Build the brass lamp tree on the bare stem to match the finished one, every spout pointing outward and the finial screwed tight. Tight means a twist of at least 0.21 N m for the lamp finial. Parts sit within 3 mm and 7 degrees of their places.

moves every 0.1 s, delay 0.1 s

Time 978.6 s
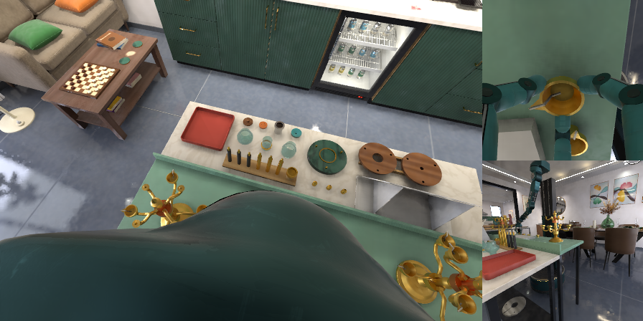C562 R609727227500600500420500440040t500471652i523513652m474515652e542634235

R500494500
R499497500
Ri485492493m519490492
hold
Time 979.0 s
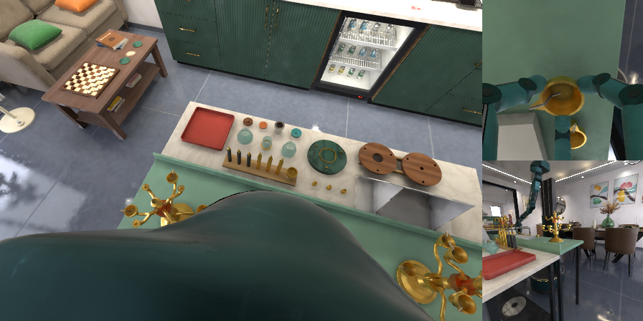C562 R608725227500600500420500440040t500471652i523513652m474515652e539636236

Ri485492493m519491492
R501496500i485492493m519491492
R501491500i485493493m519491492
R499484502500498499500t500513495i485493494m519491492
R497479506499495498500i485493494m519491492
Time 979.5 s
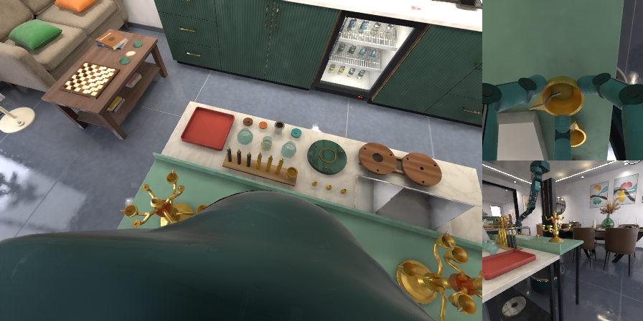C562 R608723227500600500420500440040t500471652i523513652m474515652e539636236

R491476512499492498500i485493494m519491492
R485474518499490499500i484493493m519491492
R479474524499489500500i484493493m519491492
R475475529499488500500i484493493m519491492
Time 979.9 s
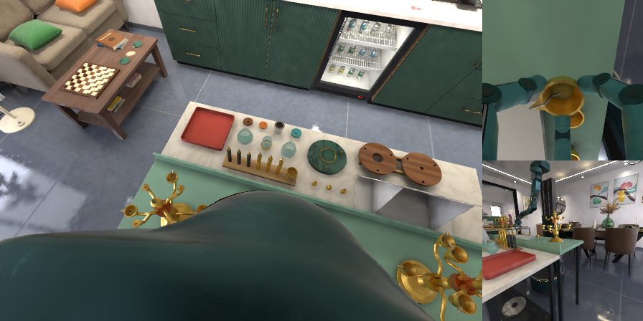C562 R605714232503600499427501432040t500472652i523513652m474515652e530640240

R473477532499488501500i484493494m519491492
R472479532499488502500i484493494m519491492
R471480531500488502500i484493494m519491492
R469482530500487502500i484493493m519491492
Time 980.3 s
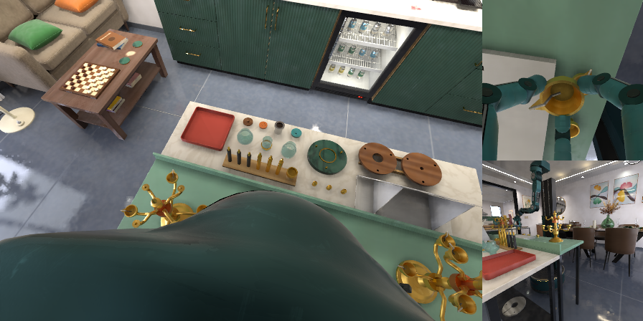C562 R595704244502600497439499421040t500472652i523513652m474515652e518643245

R467484531499487503500i484493493m519492492
R466484531499487503500i484493493m520492492
R465484531499486503500i484494493m520492492
R465486530500486503500i484494493m520492492
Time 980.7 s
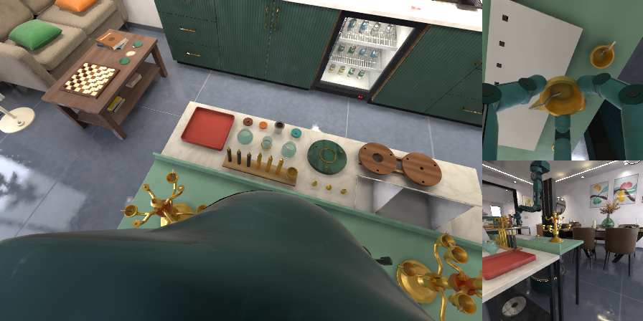C562 R581697257500600496455496411040t500472652i523513652m474515652e508645248

R464487528500485503500i484494493m520492492
R463486527500485503500i484494494m520492492
R463485526499484503500i484494494m520492492
R464486527499484503500i484494494m520492492
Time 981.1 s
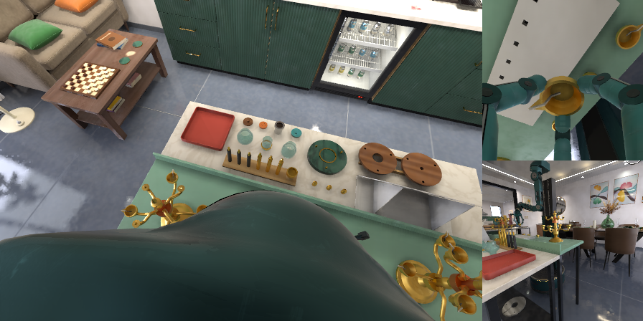C562 R564691270497600494477494403040t500472652i523513652m474515652e497645247

R464487526500484503500i484494493m520492492
R465487524500483503500i484494493m520492492
R466487522500483503500i484494493m520492492
R466488521500484503500i484494494m520492492
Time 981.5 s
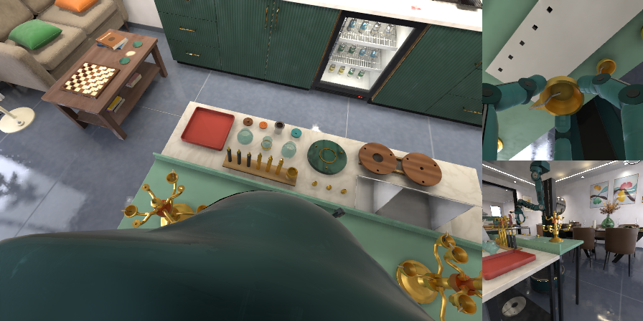C562 R551686279496600492498492400040t500472652i523513652m474515652e493644245

R466489519500484503500i484494494m520493492
R466489517500483503500i484494494m520493492
R467489515501483502500i484494493m520493492
R468490513501484502500i484495493m520493492
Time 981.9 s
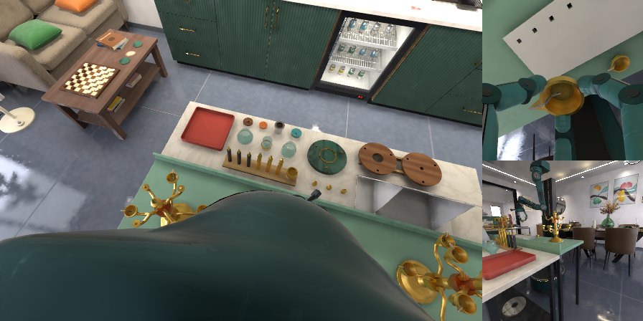C562 R537681287495599490522491403040t500472652i523513652m474515652e492644241

R468490512500484502500i484495493m520493492
R468490512500484502500i484495494m520493492
R468490511501484502500i484495494m520493492
R468490509501483503500i484495494m520493492
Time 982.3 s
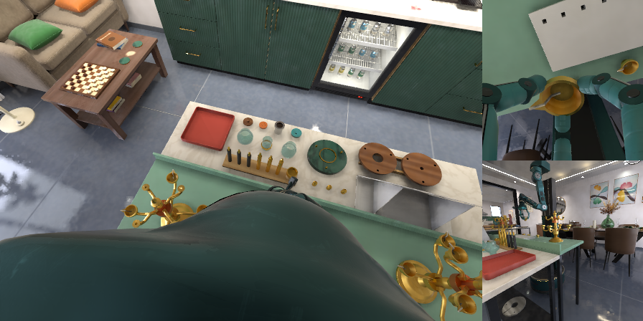C562 R524677292496599489544492411039t500472652i523513652m474515652e493644238

R474492506501487502500i484495494m520493492
R487496503500494501500i484495494m520493492
Ri484495494m520493492
R501500500500500501500i484495494m521493492
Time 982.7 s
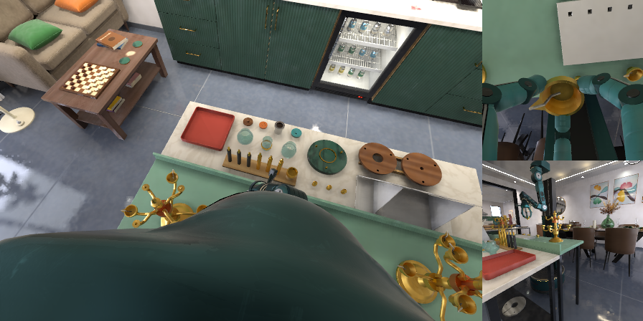C562 R514674294496599489559493420039t500472652i523513652m474515652e495644236

Ri484495494m521493492
Ri483495494m521493492
R493497502500496501500i483495494m521493492
R481494504501490501500i483495494m521493492
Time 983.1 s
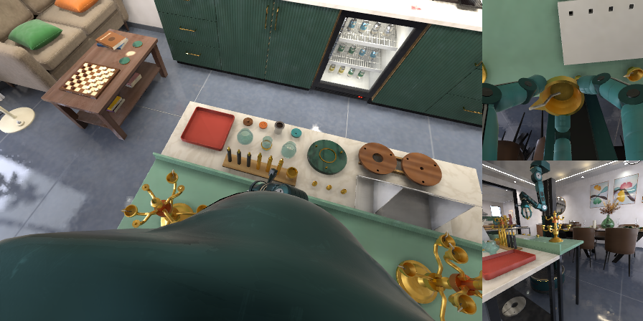C562 R514674294495599489560494420039t500472652i523513652m474515652e495644236

R471491505501485501500i483495493m520493492
R467491504501484501500i483495493m520493492
R466491503501484502500i483495493m521493492
R466490503501484502500i483495493m521493491
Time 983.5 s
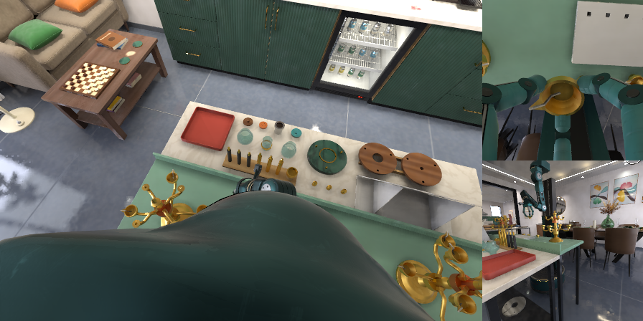C562 R502671296496599489575495434039t500472652i523513652m474515652e499644236

R466489503501483502500i483495493m521494492
R465490501501483502500i483495493m520494492
R464490500501484502500i483495493m520494492
R463489498502484503500i483495494m521494492
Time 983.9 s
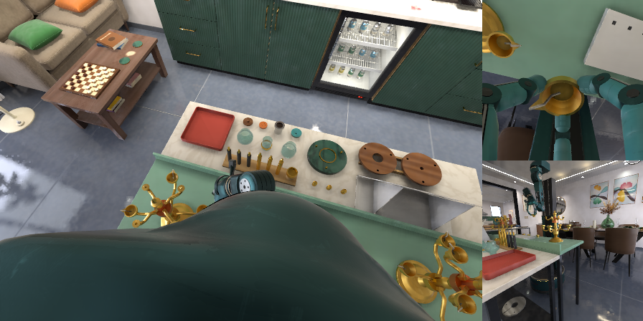C562 R490667297497599489587497451039t500472652i523513652m474515652e502644238

R461488497502483503500i483495494m521494492
R459487496502484503500i483495494m521494492
R457487495502484503500i483495493m521494492
R455486491502485503500i483495493m521494492
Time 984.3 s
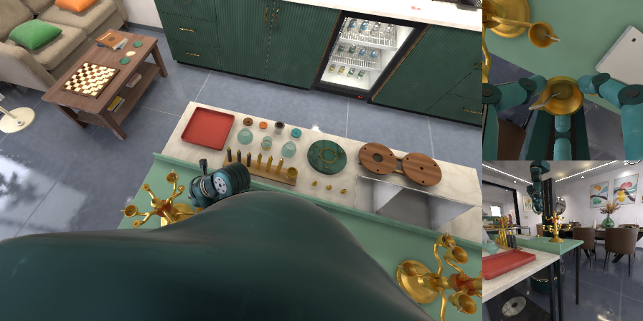C562 R474663296497600491596500473039t500472652i523513652m474515652e504645244

R454486489502486504500i483495493m521494492
R454487489503488504500t500512496i483495493m521494492
R454488488502489504500i483495493m521494492
R455488487502491504500i483495493m521494492
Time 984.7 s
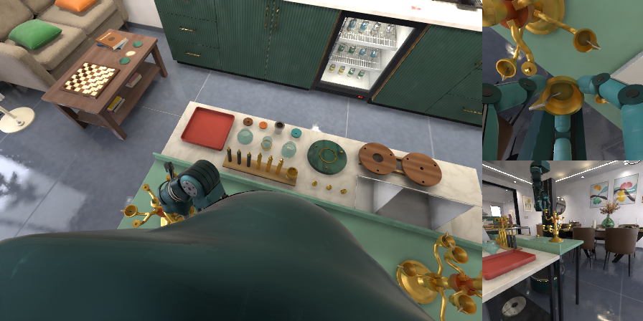C562 R455658292495600494600505493039t500472652i523513652m474515652e501645251

R455489488501493504500i483495493m521494492
R455491488501495504500i483495493m521494492
R455494487501497503500i483495493m521494492
R456498487i483495493m521494492
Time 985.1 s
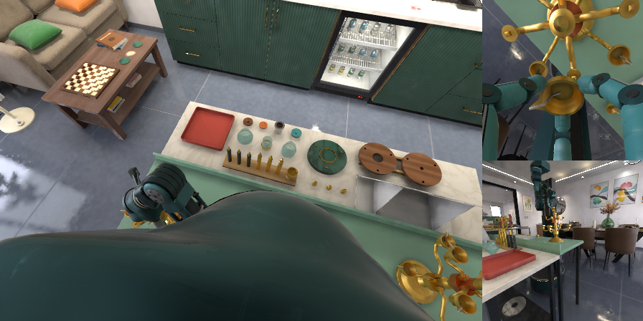C562 R436653287491600496600509504039t500472652i523513652m474515652e493644257

R458506489500503499500i483495493m521494492
R462516493500506497500i483495493m521494492
R470522497501508496500i482495493m521494492
R481522500501508495500i482495493m522494492
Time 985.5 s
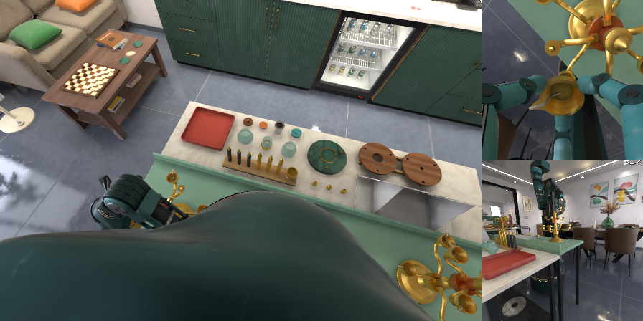C562 R418657282494600497600506500039t500472652i523513652m474515652e483642259

R491520502501506496500i482495493m522494492
R497517503501503498500i482495493m521494492
R500511502i482495493m521495492
R500505500i482495493m521495492
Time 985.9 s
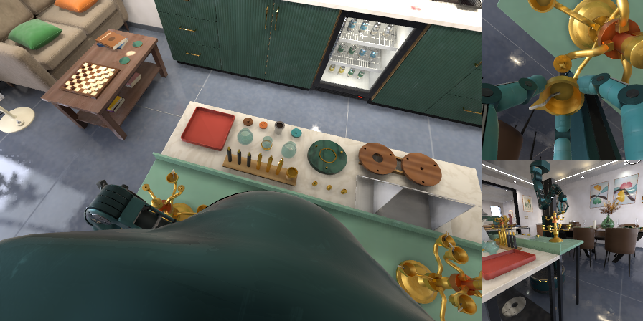C562 R414665282499600498600501493039t500472652i523513652m474515652e483642258

R500501500i482495493m521495492
Ri482495493m521495492
Ri482495493m521495492
Ri482495493m521495492
Ri482495493m521495492
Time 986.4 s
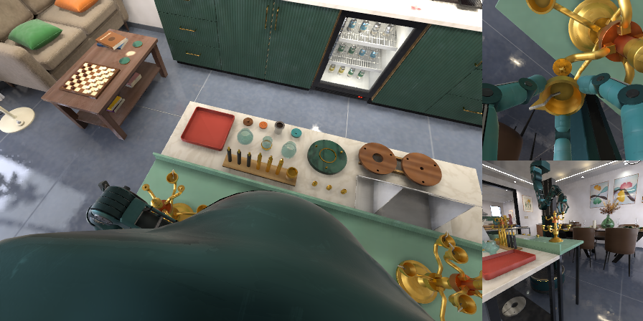C562 R414666283498600498600501493039t500472652i523513652m474515652e483642258

Ri482495493m521495492
Ri482495493m521495492
R500499500i482495493m521495492
R499499501500500499500t500511496i482495493m521495492
R498499503501500499500i482496493m521495492
R497499505501500499500i482496493m521495492
R497500506501500499500i482496493m521495492
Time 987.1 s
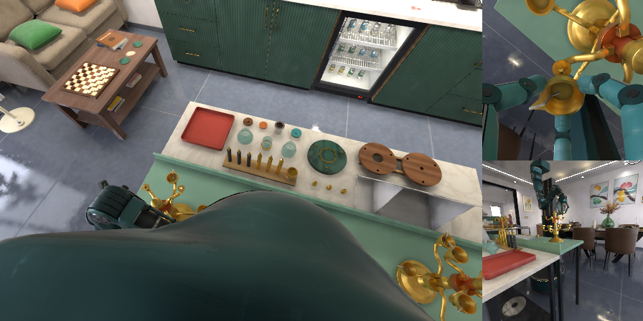C562 R413666283500600499600500493039t500472652i523513652m474515652e483642258

R497501505501501499500i482496493m521495492
R497502504501501499500i482496493m521495492
R498502503i482496493m521495492
R499502502i482496493m521495492
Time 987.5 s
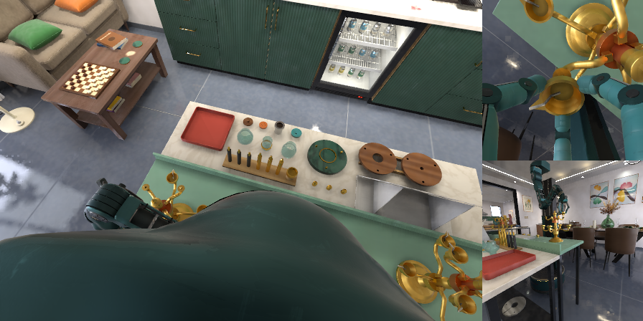C562 R412667285501600500600499492039t500472652i523513652m474515652e481641259

Ri482496493m521495492
Ri482496493m521495492
Ri482496493m521495492
Ri482496493m522495492
Ri482496493m522495492
Ri481496493m521495492
R500500500i481496493m521496492
R500502500i481496493m521496492
